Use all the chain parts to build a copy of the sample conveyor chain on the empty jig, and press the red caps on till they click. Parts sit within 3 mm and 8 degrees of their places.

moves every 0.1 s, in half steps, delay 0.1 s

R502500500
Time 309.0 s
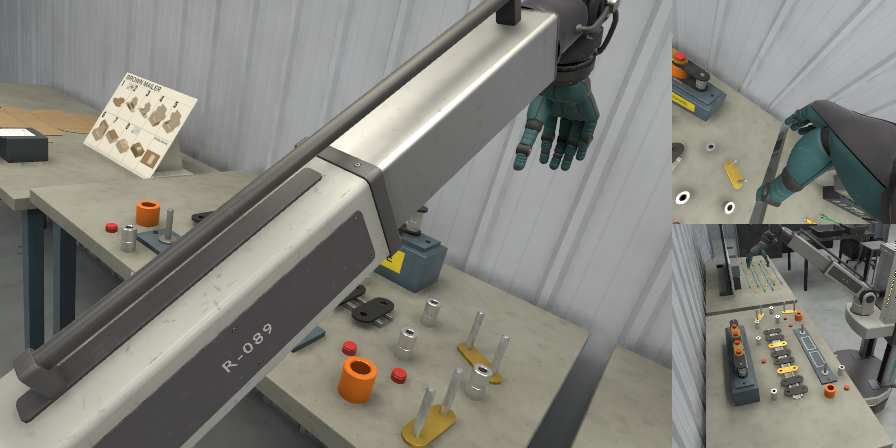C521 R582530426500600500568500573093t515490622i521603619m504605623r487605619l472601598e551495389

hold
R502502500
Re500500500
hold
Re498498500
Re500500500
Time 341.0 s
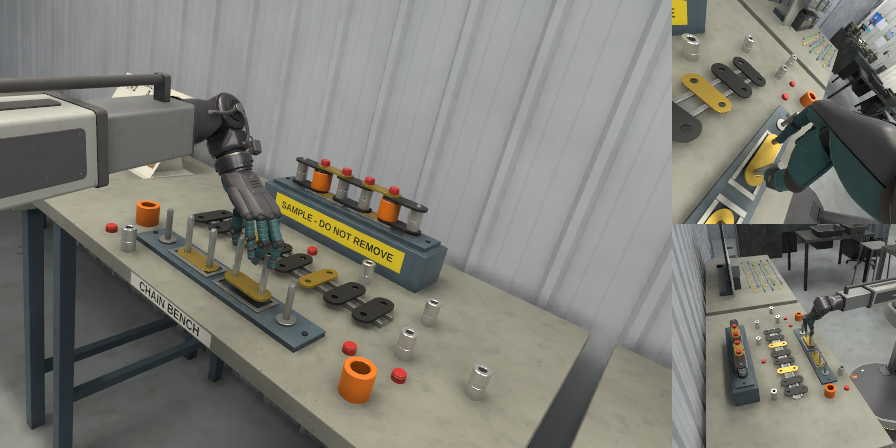C521 R481595444494600506584509446057t515511623i521563622m504602622r488580620l472582606e450545429

R504500498508502510500
R504504498
R504506496
R506504496
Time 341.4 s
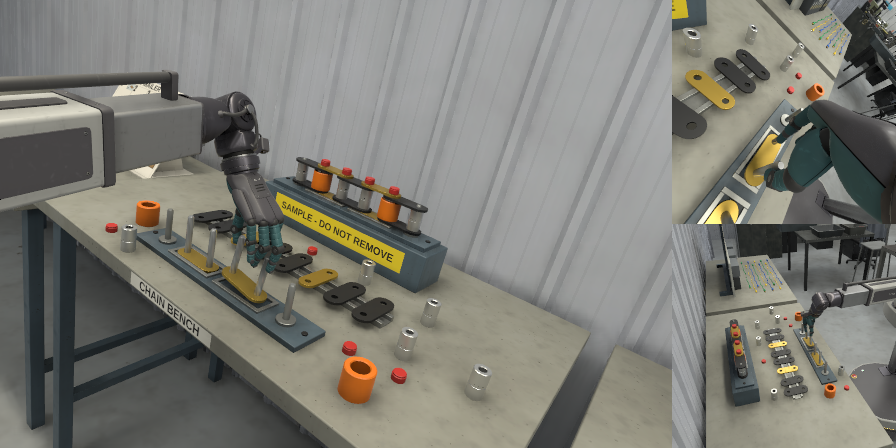C521 R482596444488599511583516446057t515511623i521563622m504602622r488580620l472582606e452545428

R508502496
R506502496
R502504498498500496500
R498504502494500492500
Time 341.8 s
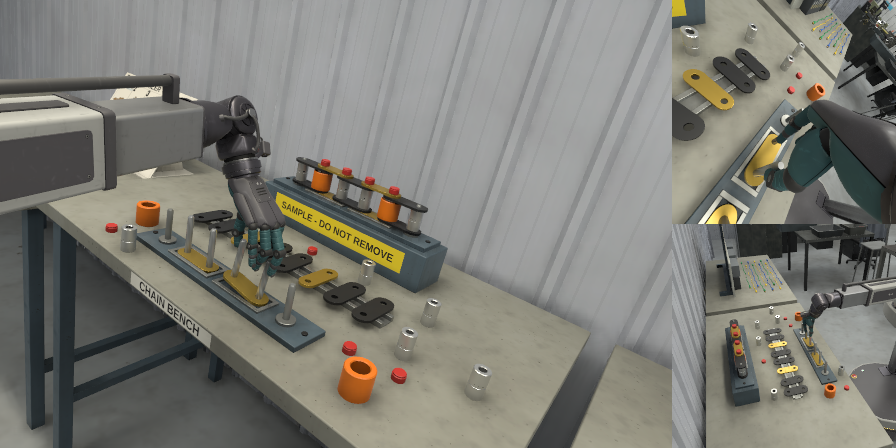C521 R483597443488599511583515446057t515511623i521563622m504602622r488580620l472582606e452546427

R496504504492500490500
R494504504492500490500
R494506504492500490500
R496506504494500492500
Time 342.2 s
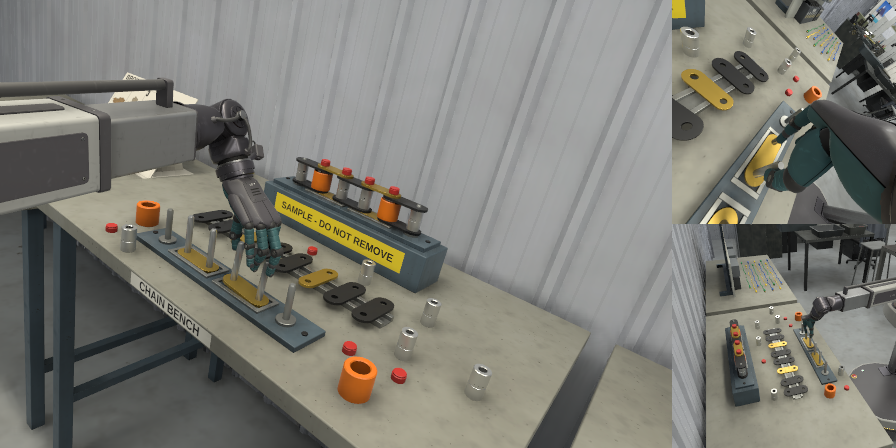C521 R481599444496600505583506445057t515511623i521563622m504602623r488580620l472582606e447549431

R498504504496500496500
R500502502498500498500
hold
hold
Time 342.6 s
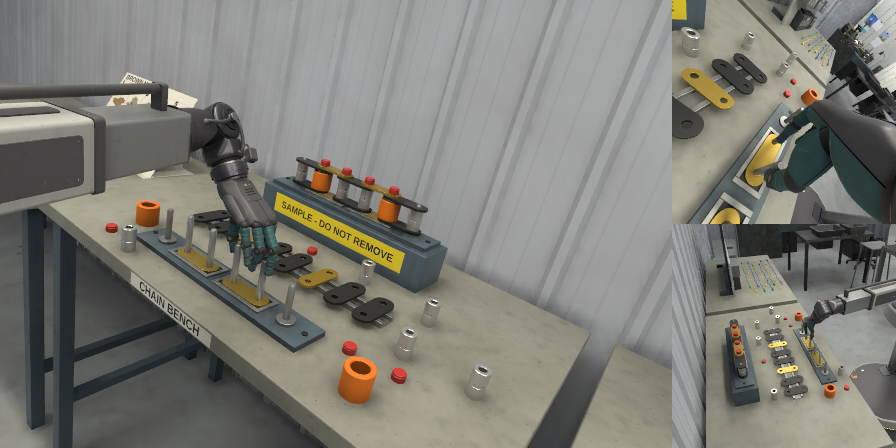C521 R481599445499600502584502445057t515511623i521563622m504602623r488580620l472582606e446550432

hold
R502500500
Rt500518496
R502500500500500500500
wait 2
Rt500509499m500490501
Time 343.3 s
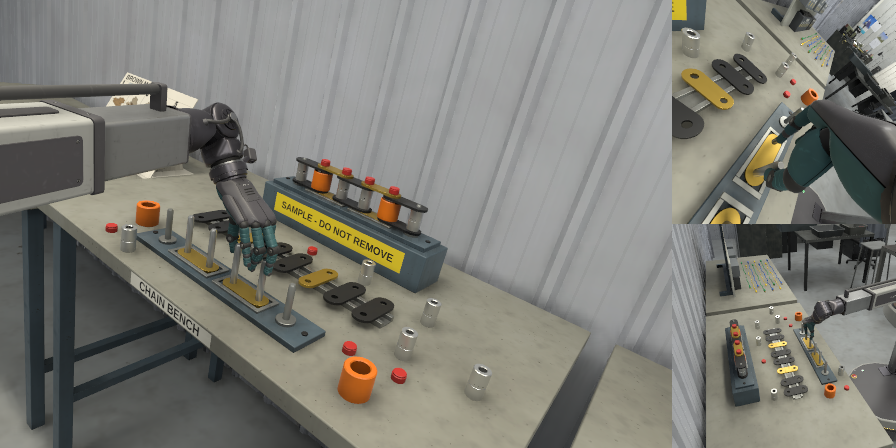C521 R480599445500600502584501445057t515511622i521563622m504603622r488580620l472582606e446550433

R502496498t499500500m500499500
R502480498t500499500i500501500m500501500r500501500l500501500
R502460498
R502446500t500499500i500502500m500501500r500502500l500502500
R504446500t500498499i500504500m500501500r500503500l500503499
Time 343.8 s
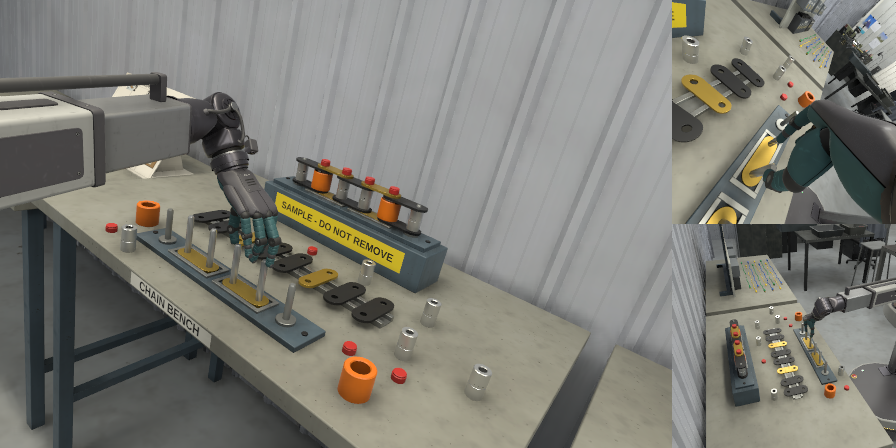C521 R480592444499600502584502445059t516510623i521564622m504604622r487581620l472583606e446544432

R504466500t500494499i500513501m500502500r500510500l500508497
R502490500t500492499i500521501r500513500l500509497
Rt499490500i500522500r500512500l500508497
Rt499489500i500523497r500512500l500508496
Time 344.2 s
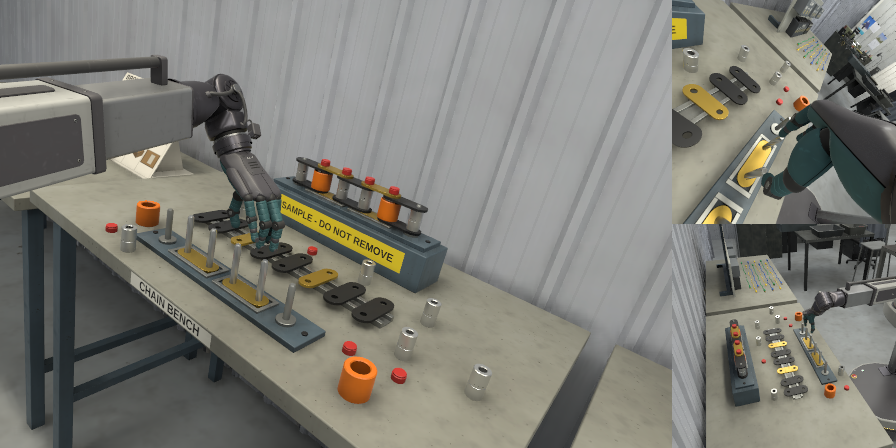C521 R480588445499600502584502445078t515502622i521584623m504606622r487593620l472592603e446540433

Rt500489500i500519496m500499500r500512500l500508496
Rt500501500i500498500m500496500r500504500l500499500
Rt499507501i500493502m500491502r499494501l499495502
Rt499508501i501492502m499491502r499496501l498496502
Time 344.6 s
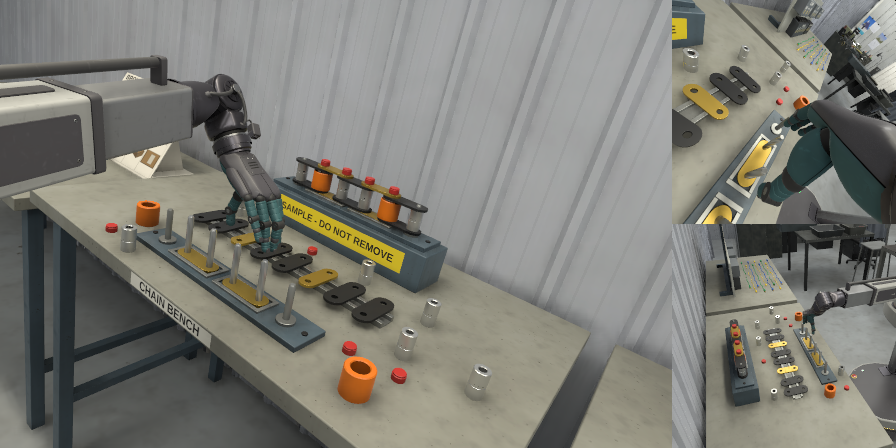C521 R480588445499600502584502445085t515497622i521592622m504602623r487600620l472594602e446540433

Rt499506500i500492501m498494501r500495501l499497502
Rt500504500i500492501m499491501r500496500l500497501
Rt500503500i500492501m501491501r500497500
Rt500503500m502491500r500497500l501497501
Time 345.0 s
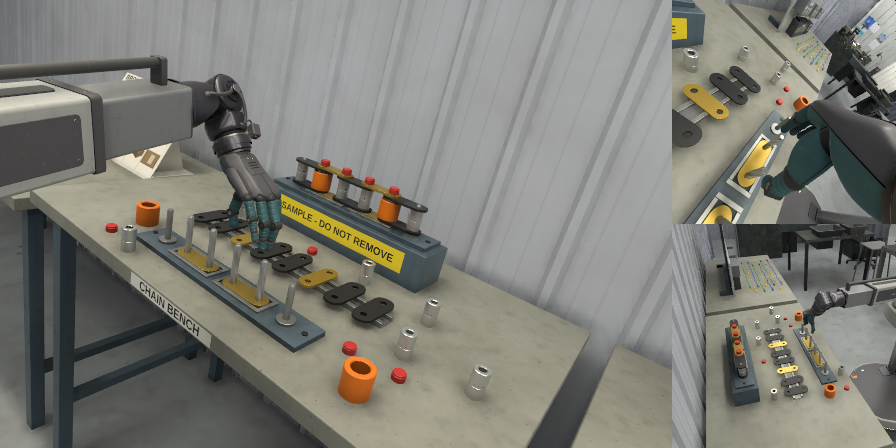C521 R480588445499600502584502445069t514503622i521583623m503591625r487594621l471590604e446540433

Rt500503500i500498500m502491500r500496500l501497501
Rt500503500m501491500
Rt501503500m500491499l501497501
Rt501504500m500491499r500497500l500497501
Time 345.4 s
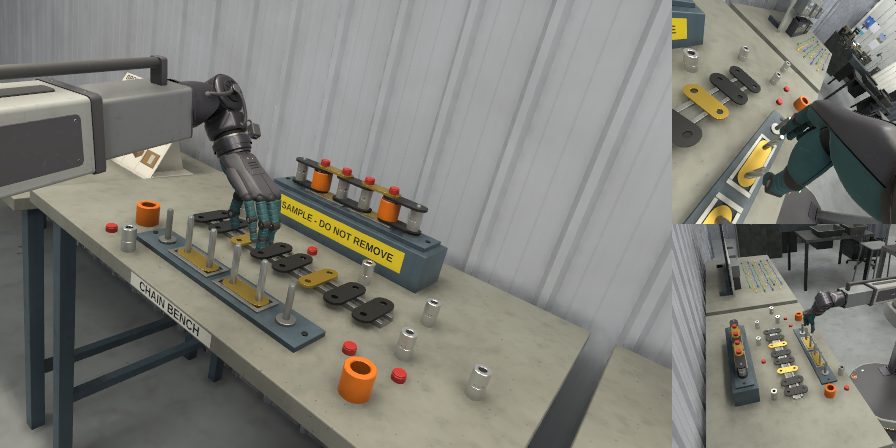C521 R480588445499600502584502445059t514507623i521581623m505580625r487590621l472587605e446540433

Rm500491499r500497500l500497501
Rm500491498
R504500500m500481494r501494499l500501500
R512510518500502500500m500482493l500501500
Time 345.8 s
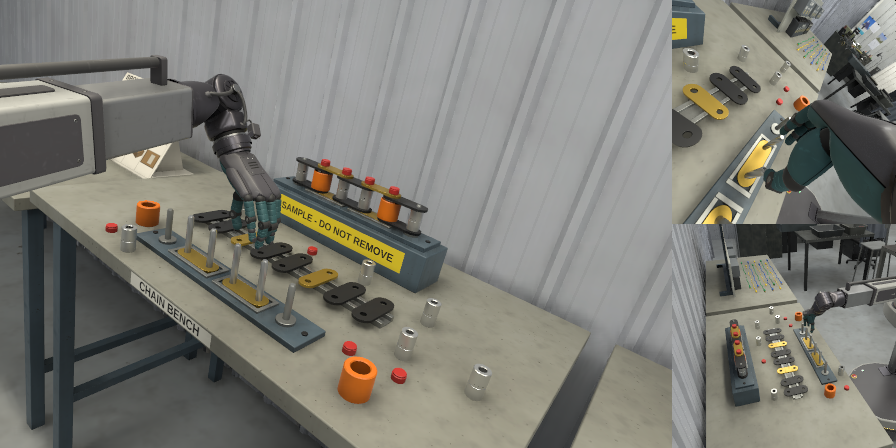C521 R481588445499600502584502445049t515510623i521581623m504567622r487587621l472585606e446540433

R524522544502504498500m500482492r500495499
R536532566504504498500m501484490r500498499
R542538576504504496500m501484489
R544540580504506496500m501486488
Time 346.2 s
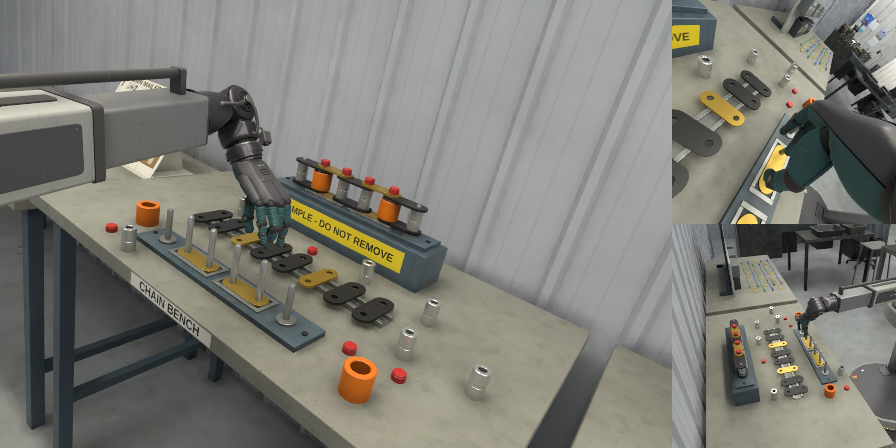C521 R487594457501600504582501442038t515510623i521581623m505544610r487582619l472585605e452546445

R542542580504506496500m502487487
R540538576504504496500m500488486
R538534568504504496500m500490486
R532528558m499494489
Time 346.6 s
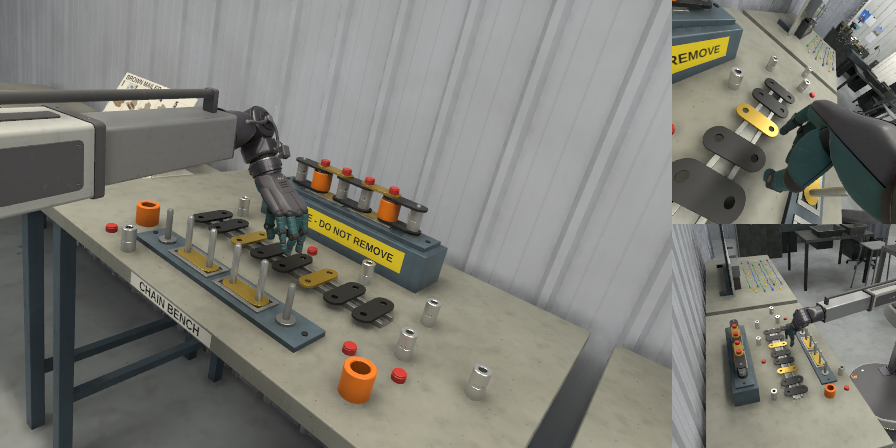C521 R496602474504600506580500439030t515510623i521581623m506529594r488582619l472585605e460553462

R528524548504502498500m500498492
R518516528502502498500m500500493
R508506510m500500494
Rm500501494
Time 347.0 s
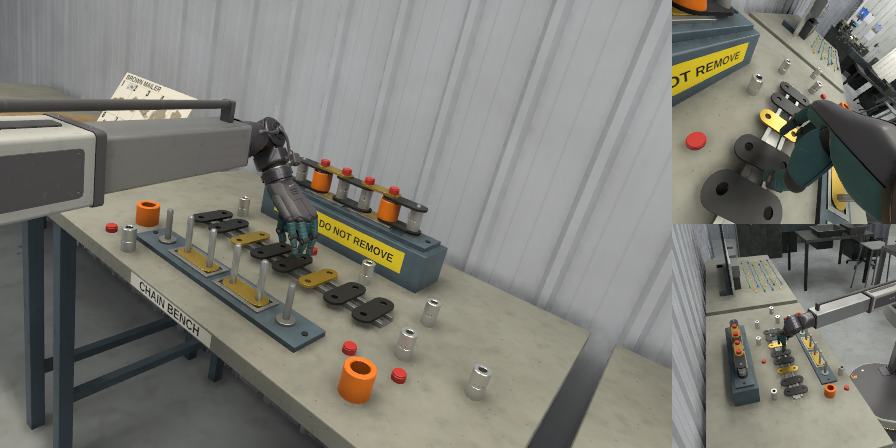C521 R499606481505600506579500438029t515510623i521581623m506527584r488582619l472585605e463556469

Rm500501494
Rm500501494
Rm500501494
hold
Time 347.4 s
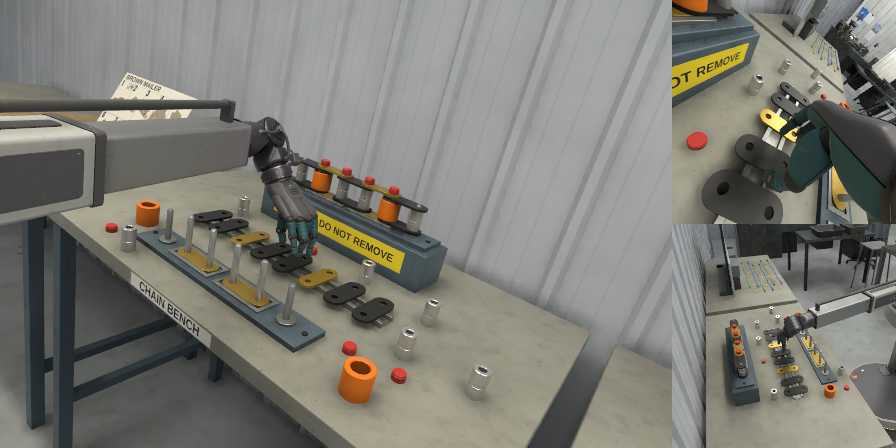C521 R499606481505600507579500438029t515510623i521581623m506528577r488582619l472585605e463556469

hold
R504518498
R506538496
R506544496
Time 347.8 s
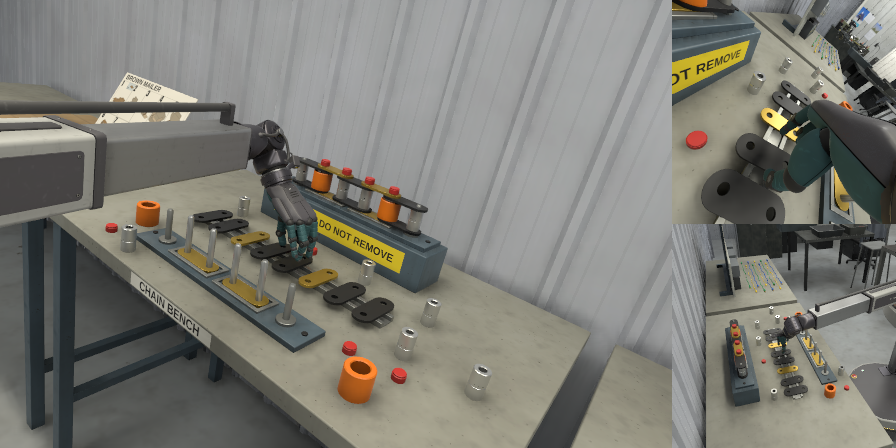C521 R500610481505600507579500438030t515510623i521581623m506528574r488582619l472585605e463560468

R504540496
R502532498
R502522500
R502512500
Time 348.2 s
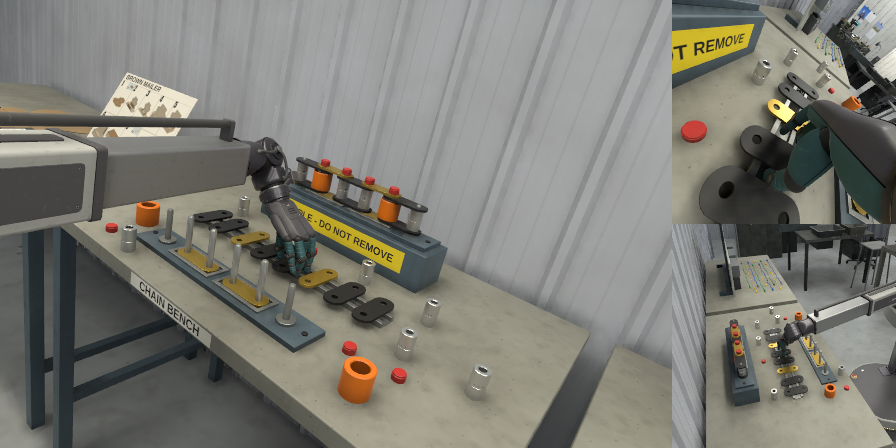C521 R500617481505600507579500438029t515511622i521581623m506528574r488582619l472585605e464566468

R502508498t500499499
R502508498500500500500t500498499
Rt499497498
hold
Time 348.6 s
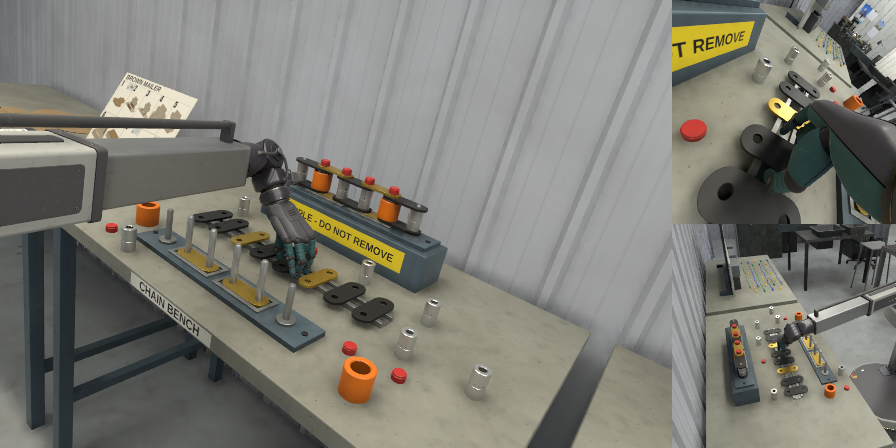C521 R500617480505600508579501438031t515509621i521581623m506528574r488582619l472585605e464566468

R500504500t498499500
R500496502t498500502
R500490502t499503502
Rt499503501
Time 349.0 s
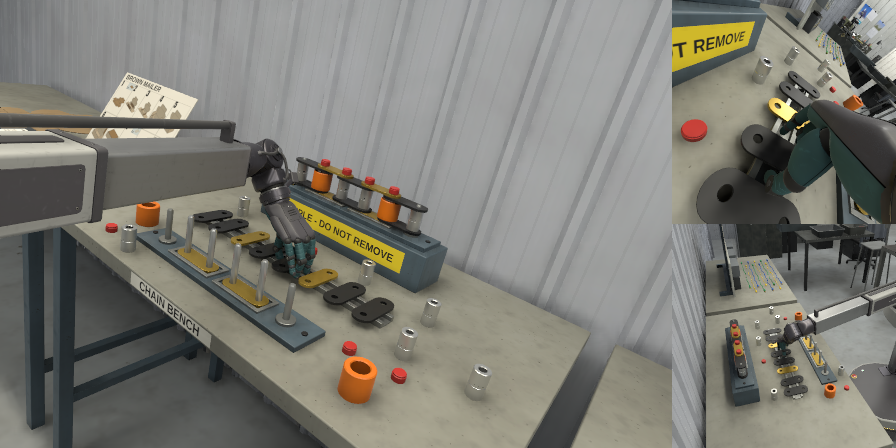C521 R500616481505600507579500438031t514509622i521581623m506528574r488582619l472585605e464565468

R502496498t496503500
Rt494502499
hold
Rt501500500i500492500r500491500
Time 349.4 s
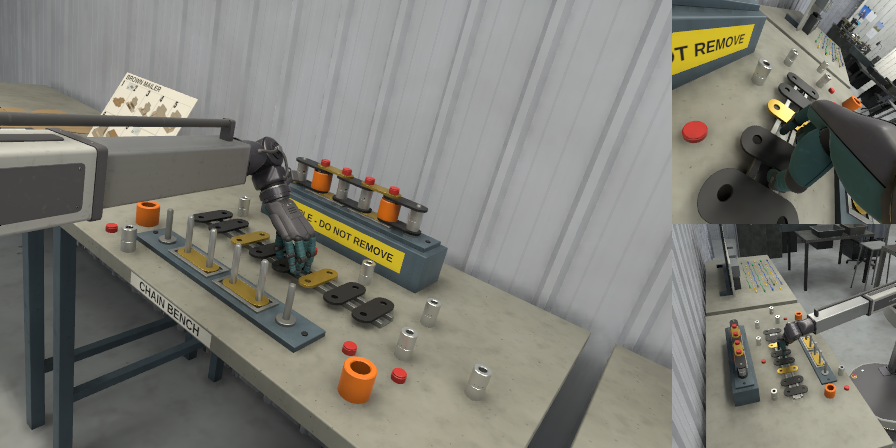C521 R500616481505600507579500438028t510512622i521581623m506528574r488582619l472585605e464565468

Rt507507501i500489501r500487500
Rt509516500i500489500r500488500
Rt505515500i500491500r500493500
Rt501512499i500492499r500494500
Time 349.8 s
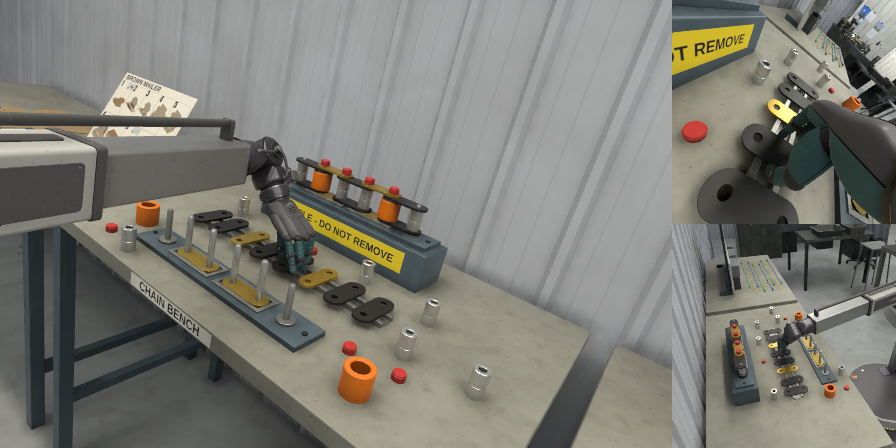C521 R500616481505600507579500438018t518518623i521573624m506528574r487571620l472585605e463565468

Rt496510499i500488499r500492499
R502500500t494511498r501490498
Rt492512498i500490499r501489497
Rt492514497i500492499r501489497
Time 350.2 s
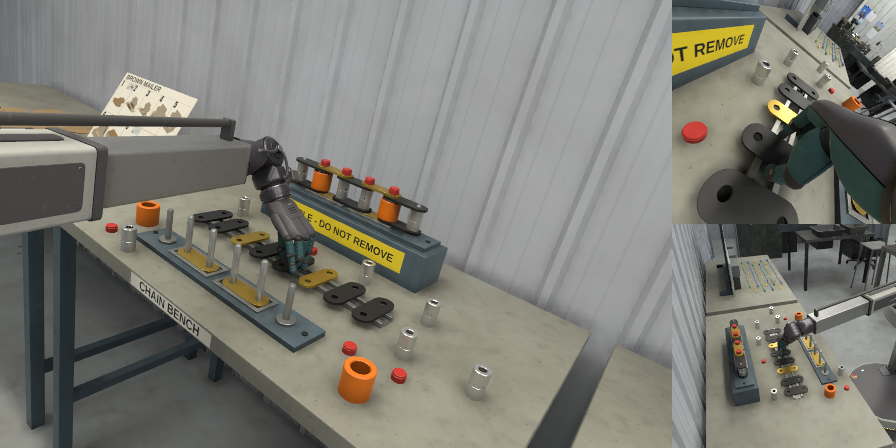C521 R500616481505600507579500438019t514515624i521569624m506528574r487568620l472585605e464565468

Rt493516497i500495499r501489496
hold
hold
R502488498
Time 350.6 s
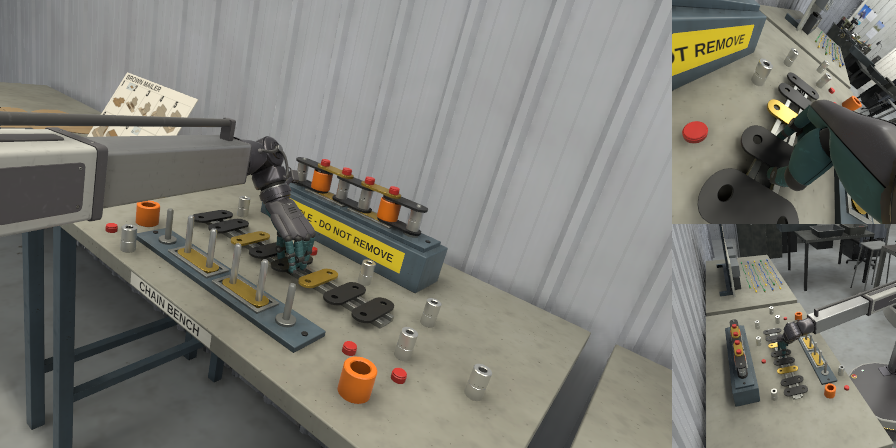C521 R500616481505600507579500438019t511515624i521569624m506528574r488568619l472585605e464565468

R500474496500496500500
R488468488500478500500
R476466476500456500500t504515498r500501500
R470464470500446500500t506515498r500501501
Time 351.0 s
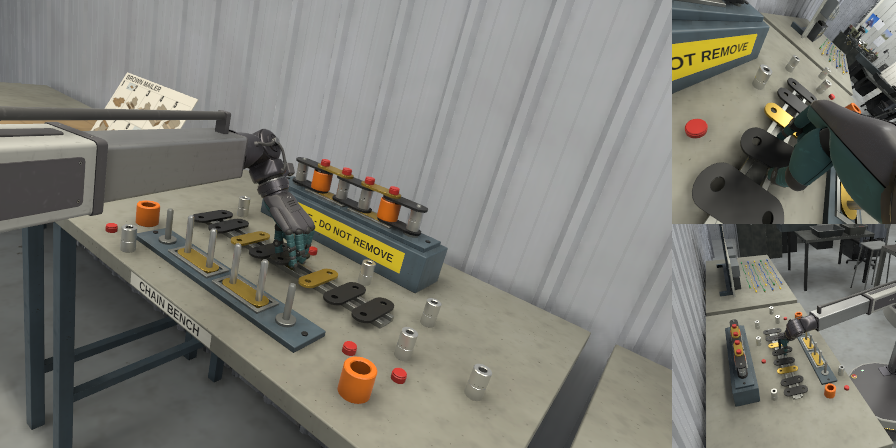C521 R497610478504600508588500452019t510515624i521569624m506528574r487568619l472585605e459560461

R470466470500446500500t508515498
R472468472502448500500t506513498i500494499r500498501
R472468470502446500500t503512498r500496500
R470468470502446500500t498511499i500491499r500495498
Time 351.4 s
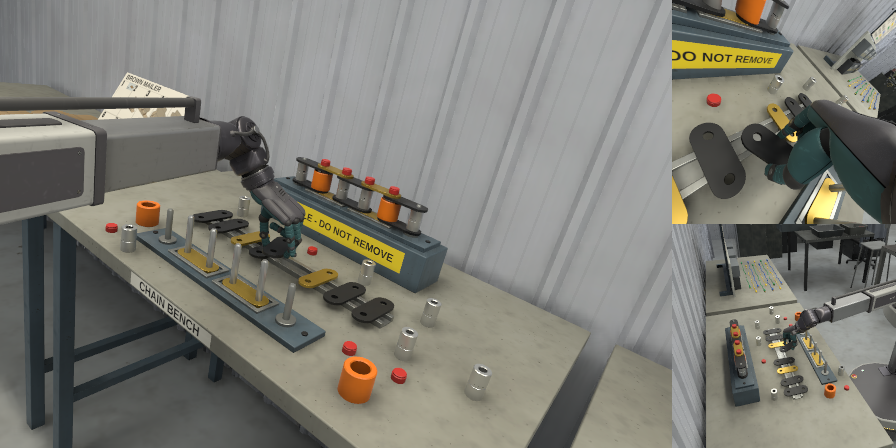C521 R490603472501600509600500491018t517517624i522572624m506528574r487569621l472585605e452554443

R470468470500446500500
R472468472500448500500
R472468472502448500500
R472468472502446502500r501500500
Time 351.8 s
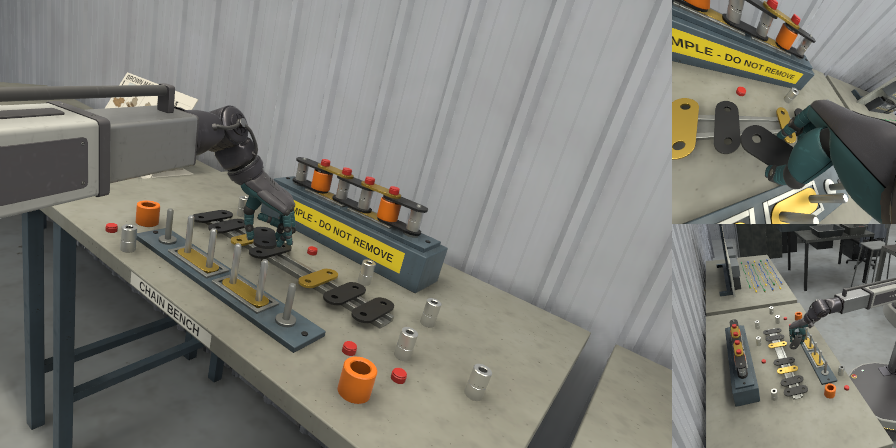C521 R483596466498600509595499531019t514515624i522570624m506528574r487568619l472585605e449548427

R472468470500446502500t499513498
R472468470500446500500t498513498r501499500
R470468470500448500500r500497500
R466472470500452502500r500495500
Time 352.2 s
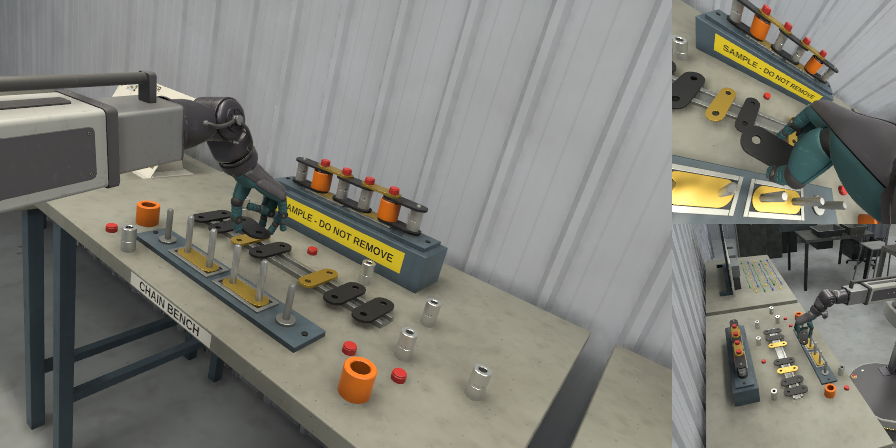C521 R476590460495600507575499566018t512516624i522570624m506528574r488570620l472585605e449543413

R464480466500460502500t502512499r499492499
R470506472500476502500
R480532480
R490528490
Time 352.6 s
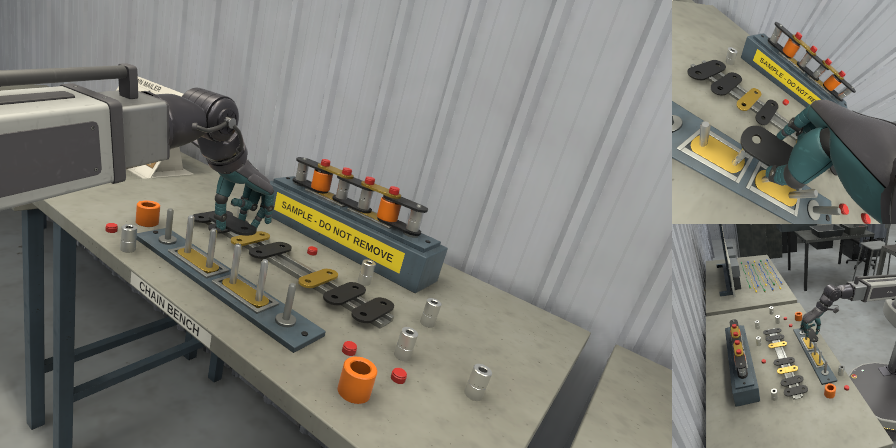C521 R470591454494600506561499579019t514515624i522570624m506528574r487568620l472585605e446544405

hold
R502500500
hold
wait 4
R502502498504498500500
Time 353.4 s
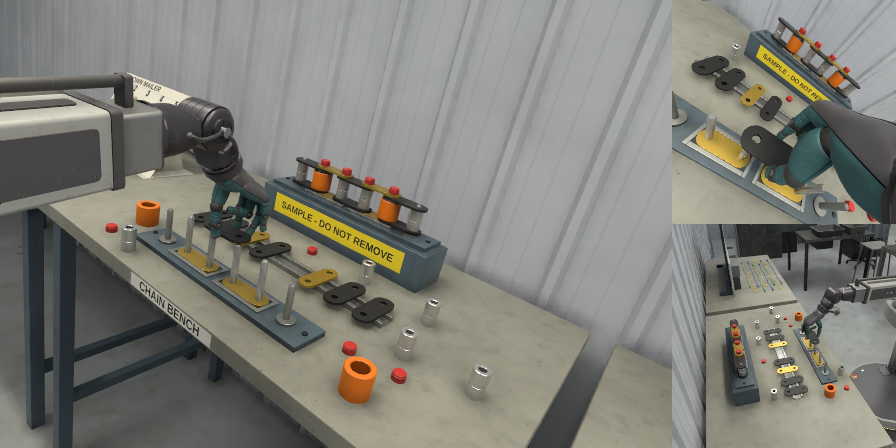C521 R469592454493600506561500579019t514515624i522570624m506528574r487568620l472585605e446545405

R502506496506498500500
R504508496
R504508500
R502510500
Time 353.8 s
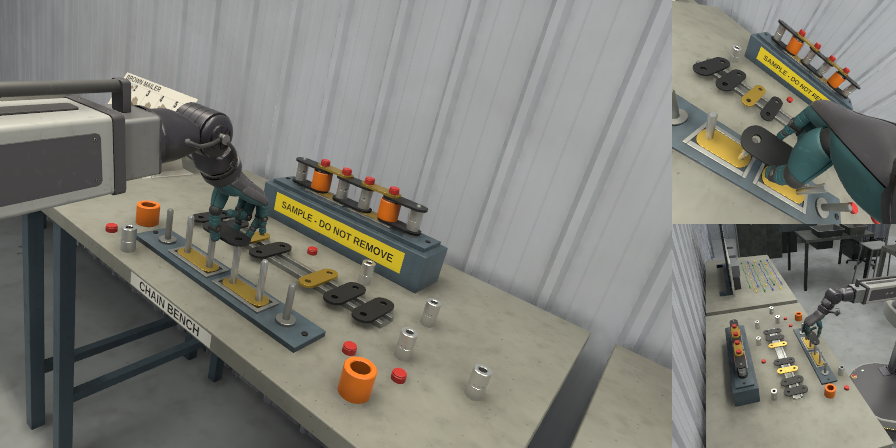C521 R469594453494599508560497580019t514515624i522570624m506528574r487568620l472585605e446547403

R502510500
R502510500
R502512500
R502514500
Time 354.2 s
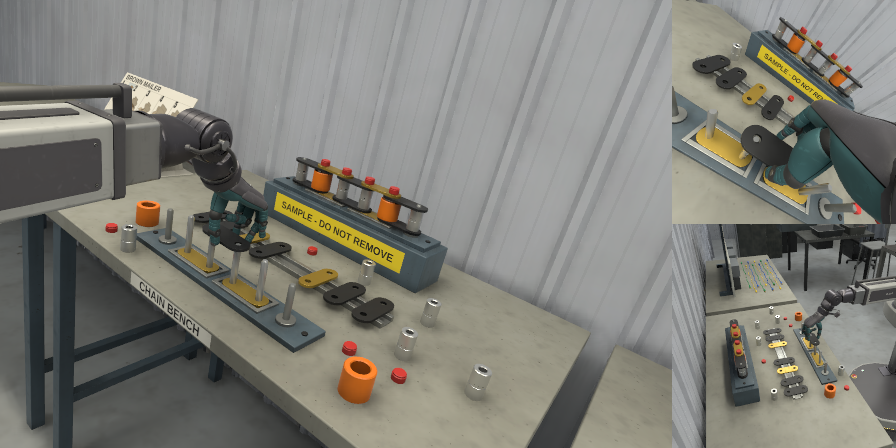C521 R469596454493599508560497580019t514515625i522570624m506528574r487568620l472585605e446549403

R502514500
R502522500
R502532500
R502542500
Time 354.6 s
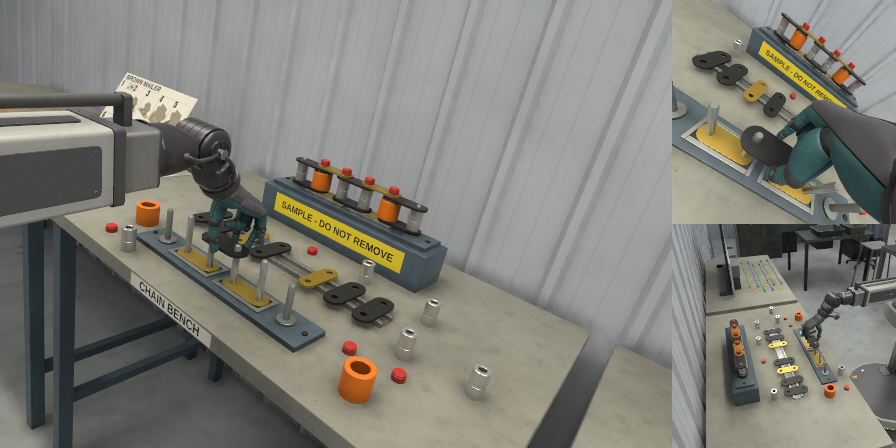C521 R469601454493599508560497580019t514515625i522570624m506528574r487568620l472585605e446553403

R502548500
R502548500
R502540498
R502524500
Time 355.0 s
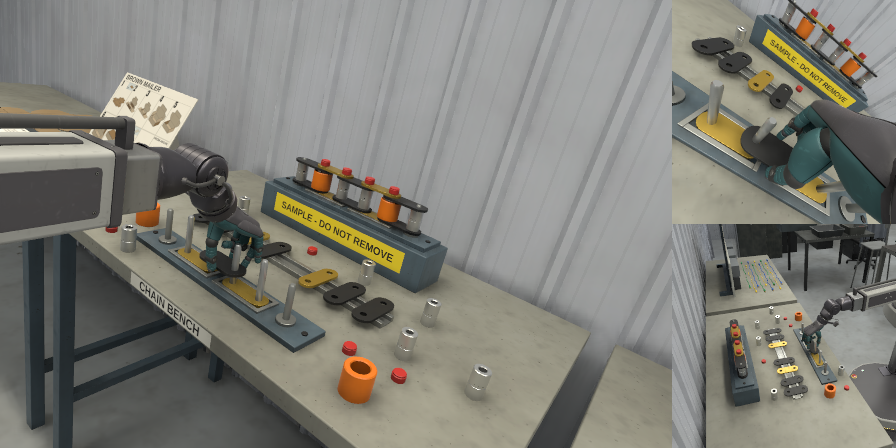C521 R469611454493599508560497580019t514515625i522570624m506528574r487567620l472585605e446562403

R502512500
hold
hold
Rt500492499i500507500r500508500
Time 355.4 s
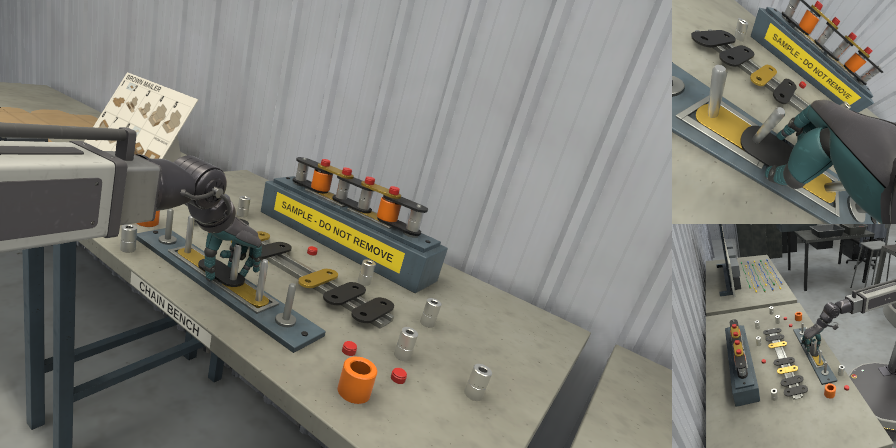C521 R469613454493599508560497580019t514515625i522570624m506528574r487567620l472585605e446563404

Rt501487498i500514500r501513500
Rt502481498i500515500r502513500
Rt502492499r500513499
Rt500503500i499501500r500505499
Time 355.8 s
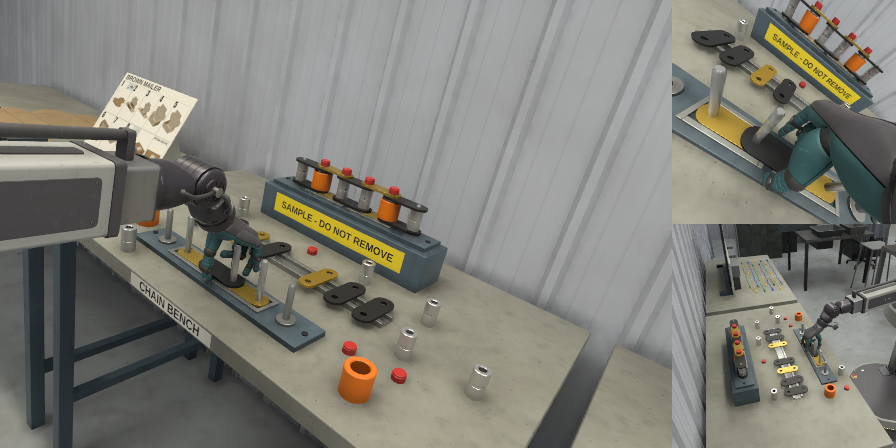C521 R469613454493599508560497580040t515501623i522583624m506528574r488580620l472585605e446563404

Rt499510500i499499500r499501500
Rt499509499i499500500r500498500
Rr500498500
Ri500502500
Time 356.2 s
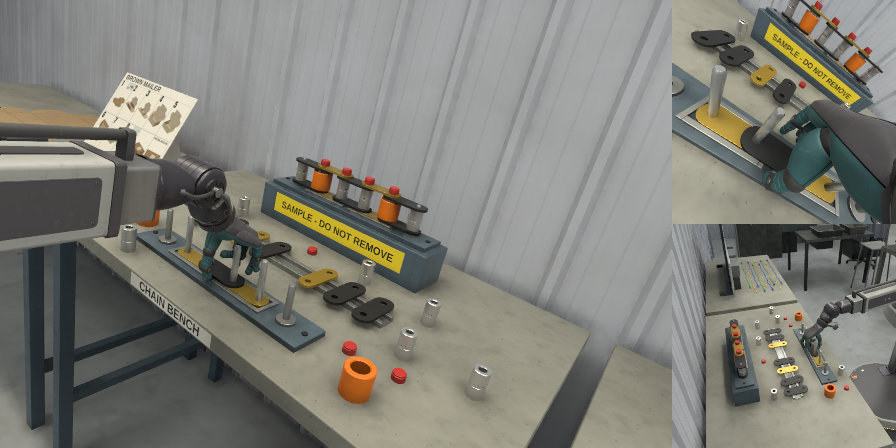C521 R469613454493599508560497580031t515510622i521584623m506528574r487582620l472585605e446563404

hold
hold
R502464500500520500500
R502426500500540502500
R502406498498550500500
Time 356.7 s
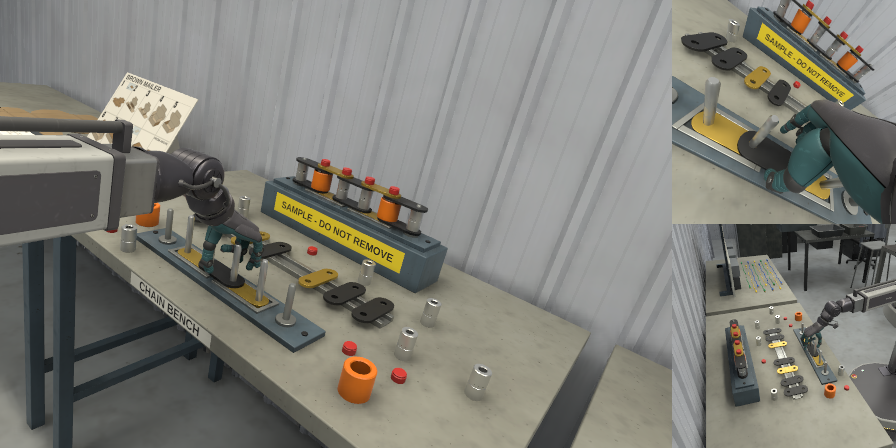C521 R469606454494599509571498570031t515511622i521585623m506528574r487582619l472585605e443556405

R512402500498556500500
R540420504498558500500
R570448506498558500500
R590486510498558500500
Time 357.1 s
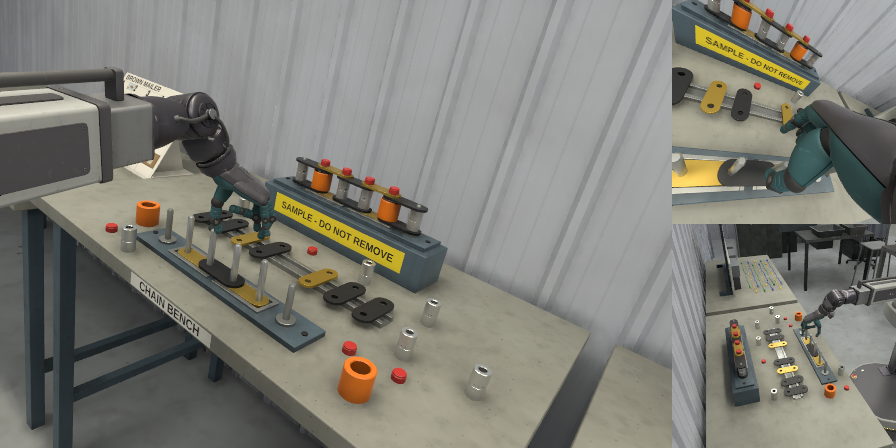C521 R477589454498599510594499535031t515511622i521585623m506528574r487582619l472585605e443543413

R600518510498558500500
R602534510498558500500
R602538508498558500500t500501500
R602538508498558500500
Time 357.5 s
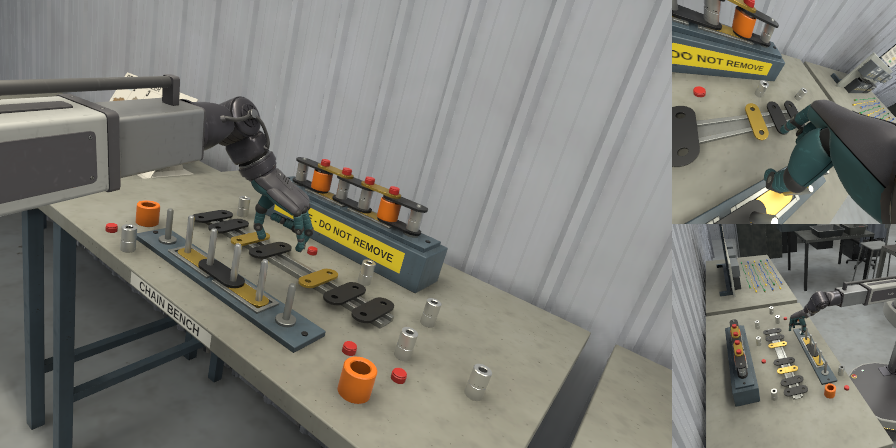C521 R498594456501600510600500493031t515511622i521585623m506528574r487582619l472585605e458547428

R600538508498556500500
R598536508500556500500
R594536508500554500500
R582532508498546500500
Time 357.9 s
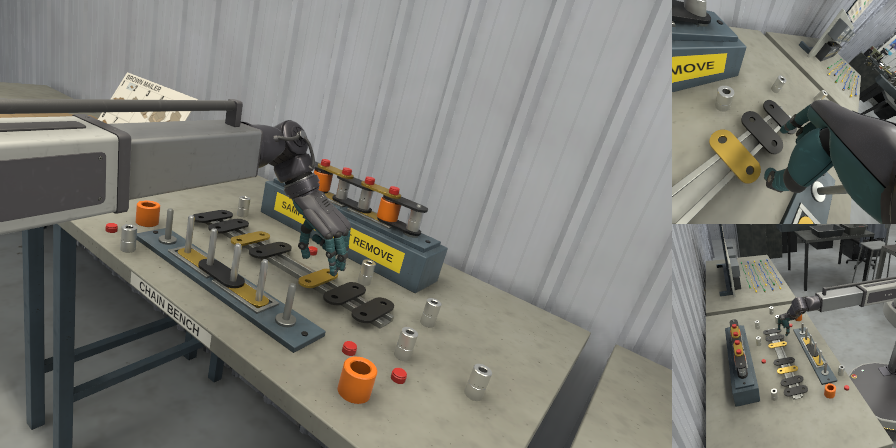C521 R519602458503600509588501453030t515512622i521585623m506528574r487582619l472585605e478553442

R566524506498538500500
R538514502500522498500
hold
hold
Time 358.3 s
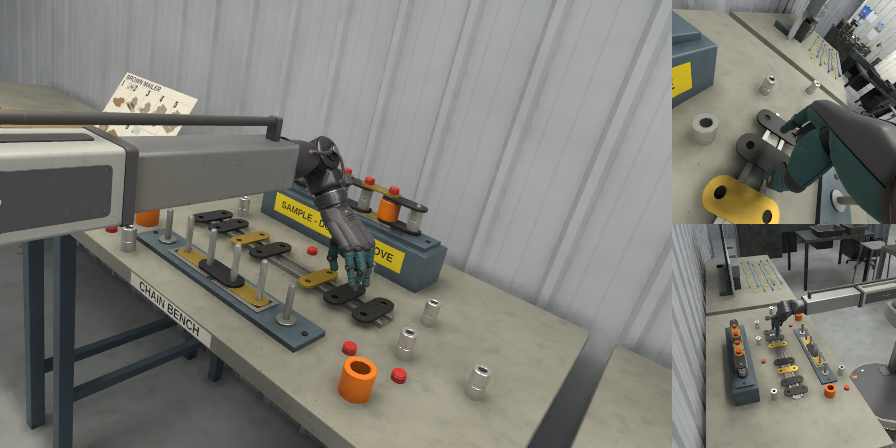C521 R528606459505600507578500438030t515512622i521585623m506528574r487582619l472585605e487556448

hold
hold
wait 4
R502524500
R502548502
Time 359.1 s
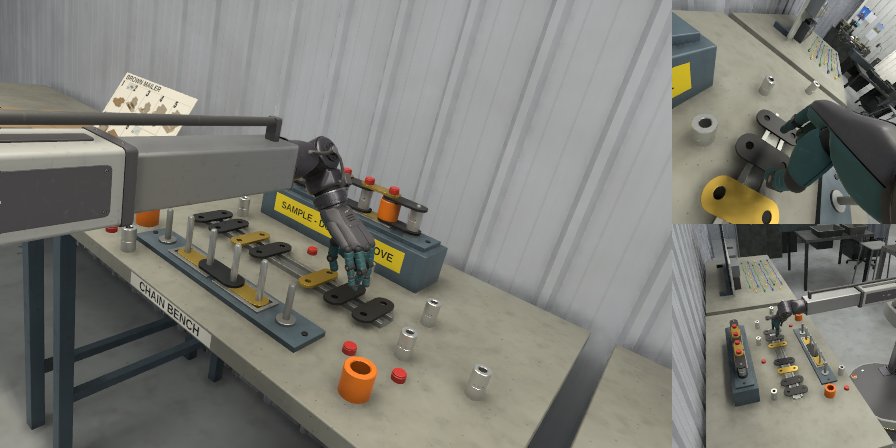C521 R528606459506600507579500438030t515512622i521585623m506528574r487582619l472585605e487558448

R502550502500498502500
R500540500
R502520500
R502506500
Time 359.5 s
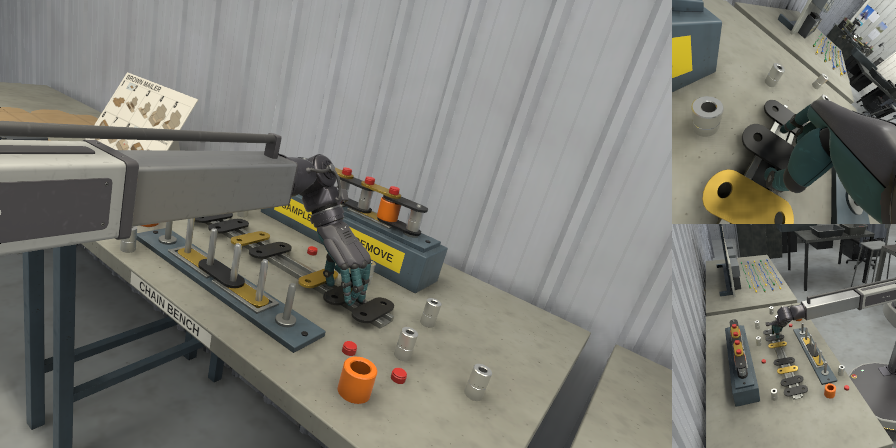C521 R528616459505600507579501439030t515512622i521585623m506528574r487582619l472585605e487565449

hold
hold
Rt500516500i500493500r500486500
Ri500482500
Ri500483500
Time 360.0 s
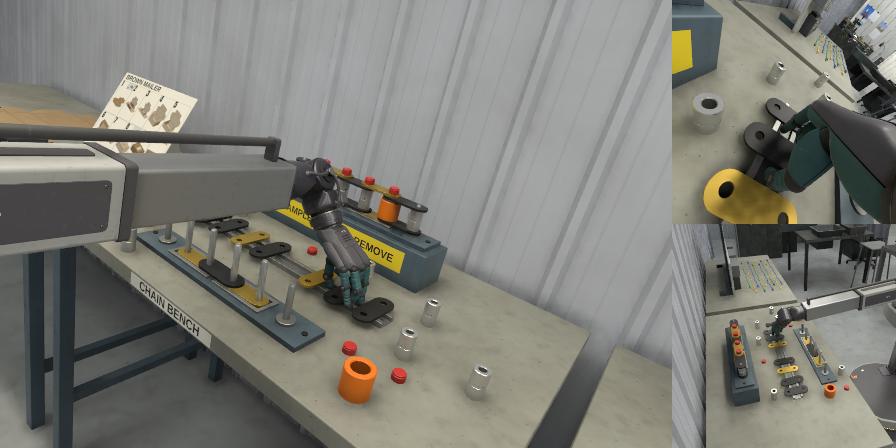C521 R528616459505600507579501439022t515518623i521581624m506528574r487575620l472585605e487565449

Rt500512499r501491499
Rt500518496i499484498r501488498
Rt500525493r501485497
Rt501532489r501484496
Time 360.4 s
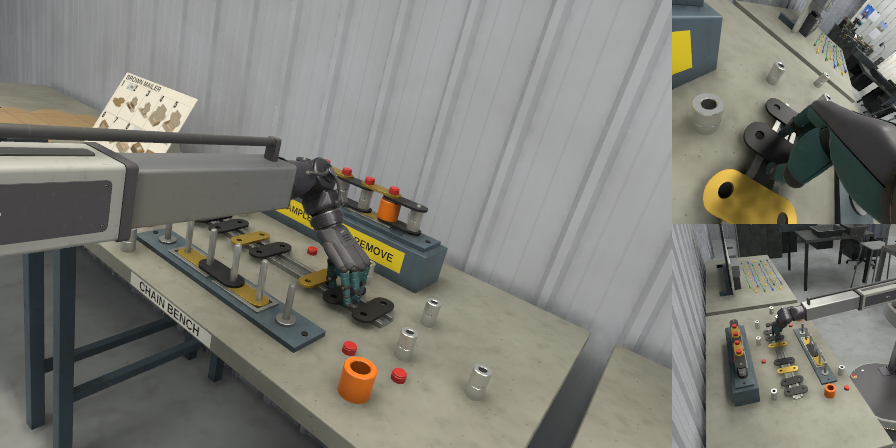C521 R528616459505600507579501439017t515519624i521573624m506528574r487570620l472585605e487565448

Rt501537486r502483495
Rt501541483
hold
hold
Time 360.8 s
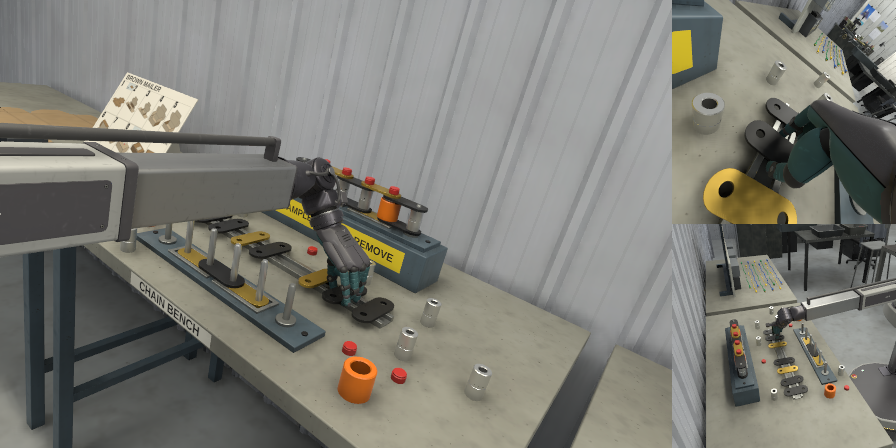C521 R528616459505600507579501439015t517522623i521575624m506528574r487570620l472585605e487565449

hold
R502488500
R498476496500496500500
R486468484500476500500
